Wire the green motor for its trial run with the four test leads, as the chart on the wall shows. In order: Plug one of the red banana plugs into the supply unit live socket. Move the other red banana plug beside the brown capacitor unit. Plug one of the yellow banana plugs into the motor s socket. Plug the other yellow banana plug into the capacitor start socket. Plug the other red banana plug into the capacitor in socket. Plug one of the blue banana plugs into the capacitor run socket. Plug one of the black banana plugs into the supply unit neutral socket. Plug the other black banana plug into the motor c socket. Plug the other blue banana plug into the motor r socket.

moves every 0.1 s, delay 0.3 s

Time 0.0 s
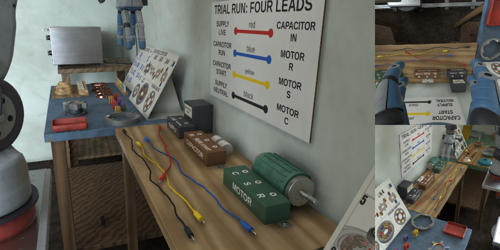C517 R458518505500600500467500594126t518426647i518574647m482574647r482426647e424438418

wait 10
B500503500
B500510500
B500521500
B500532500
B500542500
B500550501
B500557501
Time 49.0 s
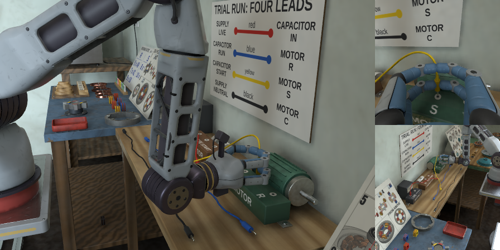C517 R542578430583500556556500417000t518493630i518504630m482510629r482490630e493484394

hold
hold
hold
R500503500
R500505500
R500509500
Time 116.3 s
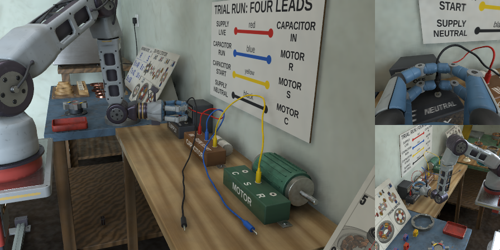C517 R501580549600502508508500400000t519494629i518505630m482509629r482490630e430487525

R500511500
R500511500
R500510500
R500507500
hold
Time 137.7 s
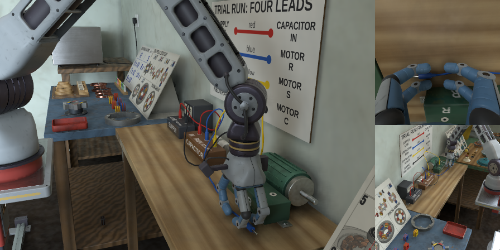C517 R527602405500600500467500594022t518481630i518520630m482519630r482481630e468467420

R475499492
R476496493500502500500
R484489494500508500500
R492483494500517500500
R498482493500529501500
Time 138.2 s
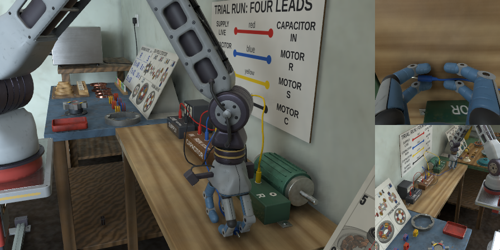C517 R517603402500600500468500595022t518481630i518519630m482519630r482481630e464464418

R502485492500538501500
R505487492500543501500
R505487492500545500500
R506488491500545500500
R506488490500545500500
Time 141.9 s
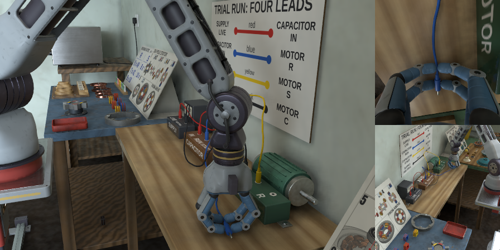C517 R519603402500600500599500511000t518492631i518508631m482514630r482487630e465465418

Rt500518484i500472476m500473480r500527479
Rt500520484i500471474m500473479r500528478
Ri500472476
Rr500528479
R500500500
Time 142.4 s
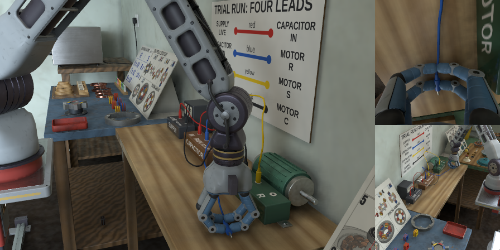C517 R519604402500600500599500511000t518493629i518506629m482510628r482489629e465465418

R500496501
R502490501502501500500m500473480
R507480504506505499500
R512472506511509498500
R516465508518513496500r500528478
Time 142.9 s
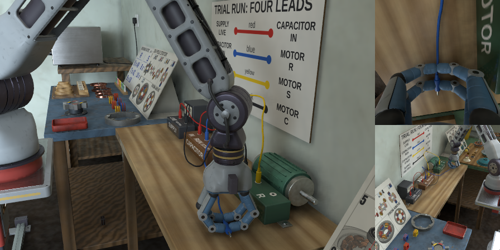C517 R519602402500600501599500511000t518494629i518506629m482510628r482489629e464464418

R518463508526516495500i500471476
R518468508532518493500
R518475507535519492500i500471475
R516481506536519490500t500520484r500529478
R514484504536519488500
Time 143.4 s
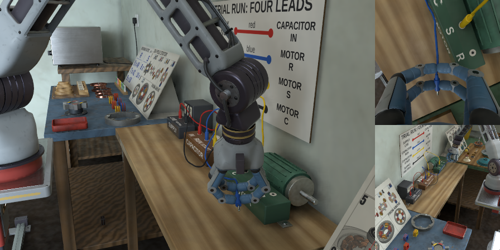C517 R527585407511593535599494486000t518493630i518506630m482510628r482489629e458461412

R512486503536520486500
R511487503535522484500m500473479
R510488502532523483500i500470474
R510490502528524483500m500472478
R512496505523524484500
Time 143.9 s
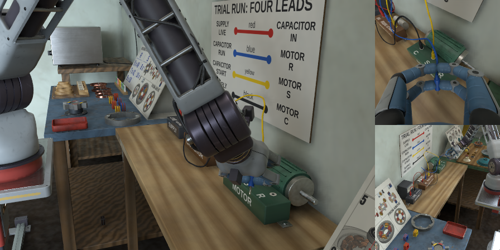C517 R536575411547551572585495448000t518494630i518506630m482510629r482490629e458468397

R514500508519522485500
R515506510513519488500r500528478
R514510510508515490500t500519484
R511510508504510494500
R508508505502506496500
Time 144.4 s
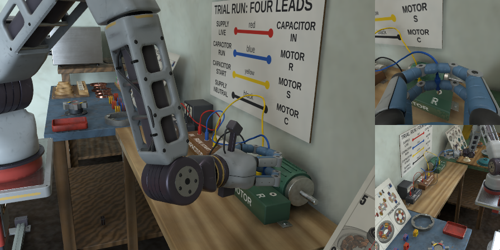C517 R544571414581508558558500418000t518495630i518505630m482510630r482491629e465478394

R503504503501503498500m500471477
hold
hold
hold
hold
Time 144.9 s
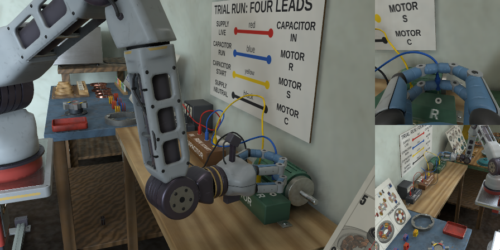C517 R547575416587500549549500413000t518495630i518505630m482510630r482491629e471483397

hold
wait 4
R500502499500500501500
R499506499501500501500
R499509498501500502500
R499510498501500502500
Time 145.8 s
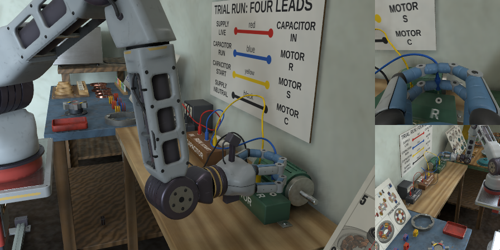C517 R547575416587500549549500413000t518495630i518505630m482510630r482491629e471483397

R501509499
R502508501
R502505501
R500504500
hold
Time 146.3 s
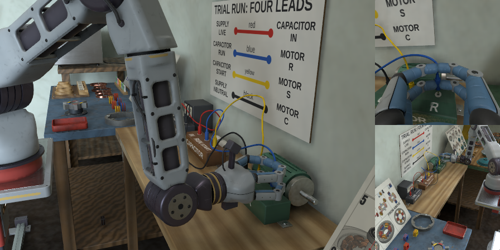C517 R547579415587502549549503413000t518495630i518505630m482510630r482491629e473487395

R500501499
hold
hold
hold
R500502500
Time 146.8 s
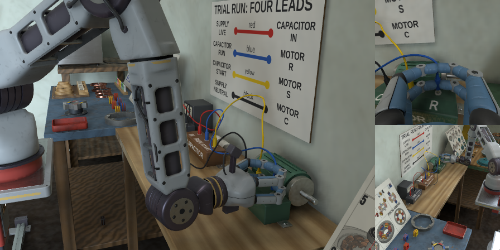C517 R547581415587502549549503413000t518495630i518505630m482510630r482491629e473488395

R500505500
R500508500
R500511500
R500510500
R500509500
R500506499
hold
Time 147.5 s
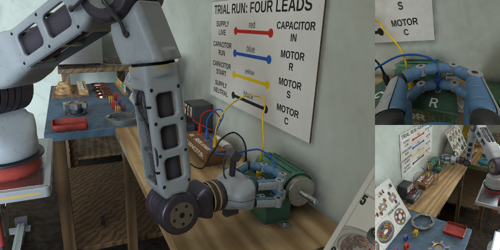C517 R547583415587501549549503413000t518495630i518505630m482510630r482491629e474491395

Rm500472476
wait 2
R500504500
R500502500
R500501500
R500499500
hold
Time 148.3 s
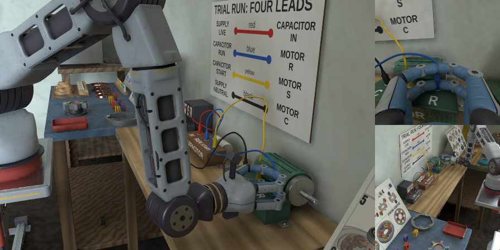C517 R547584415587502549549503413000t518495630i518505630m482510630r482490629e474491395

hold
R499499499t500517486i500473477m500474479r500526480
R499500499t500505494i500488489m500486490r500513491
Rt500492500i500506498m500503498r500497499
Rt500486502i500514500m500509500r500490501
Rt500486501i500515500m500511500r500489501
Rt500491501i500512502m500509502r500490502
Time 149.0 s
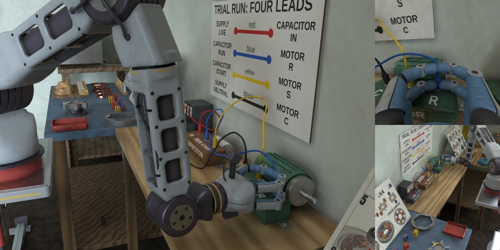C517 R547584415587501549549503413000t518493630i518506630m482510630r482490629e474491394

Rt500498500i500504501m500504501r500497501
Rm500500501
R497499499m500499500
R493497497i500499500r500501500
R487492493
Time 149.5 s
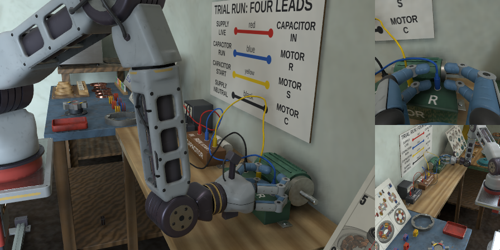C517 R547584415587502549549503413024t518480631i518520631m482520631r482480631e474490394

R482485490499499500500
R477475487497499500500
R475469486494497500500t500498500i500502500m500502500r500498500
R475464488490494500500t500495500i500506500m500505500r500495500
R478463490486491500500t500491500i500509500m500509500r500491500
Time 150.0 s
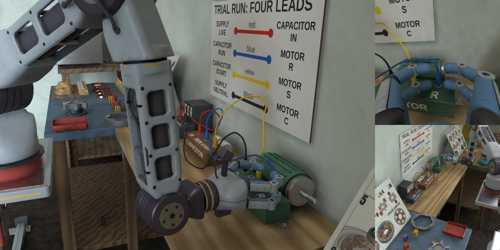C517 R541579412587502549549502413023t518481631i518519631m482519631r482481631e468484391

R482465494480487500500t500490500i500511500m500511500r500489500
R486470497476484500500t500489504i500512504m500512504r500488504
R489475499476484500500t500489509i500512509m500512509r500488509
R490479500478486500500t500490511i500511511m500511511r500489511
R492485500483489500500
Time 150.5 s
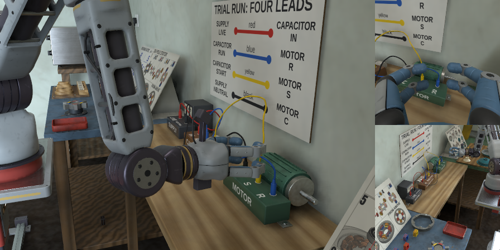C517 R529561407579516560562480424041t518471631i518528631m482528631r482472631e449462393

R495490500489493500500m500503504
R499496500495497500500t500497501
Rt500499500
R500500500
hold
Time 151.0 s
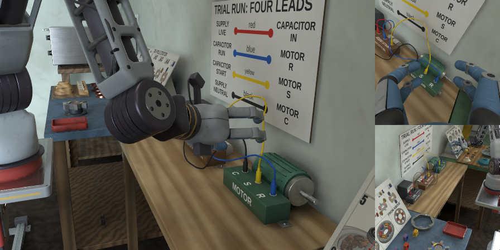C517 R525554407566535566574460446066t518460643i518541642m482541642r482459642e441453400

hold
hold
hold
hold
hold
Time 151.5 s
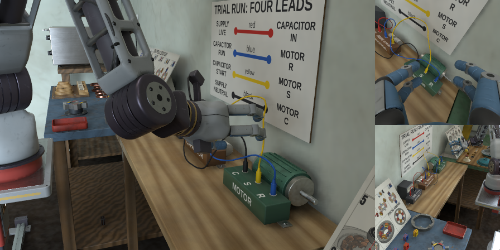C517 R525554407566536566575460447067t518459643i518541642m482541642r482459642e441453400

hold
hold
hold
hold
hold
